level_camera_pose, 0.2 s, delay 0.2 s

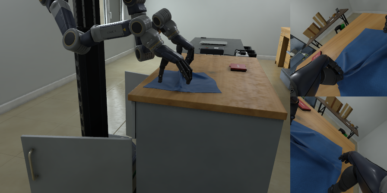R 113 264 902, 7 100 -2, 97 -8 -25, 94, tips 15 -7 124, 21 102 125, 4 102 125, -13 102 122, -28 101 104. L 184 255 1119, 1 100 0, -97 1 25, 0, tips 15 -39 126, 22 -52 126, 4 -50 125, -13 -47 122, -27 -49 109. Camera 1151, 0 35 94, 100 -1 0
R528566475507600498597492475094t500500500i500500500m500500500r500500500l500500500 L546564530501600500403501525000t500500500i500500500m500500500r500500500l500500500

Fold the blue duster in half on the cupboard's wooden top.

R529566475507600498597492475083t500508500i500491500m500492500r500492500l500495502 Lt501488496i499508497m500502500
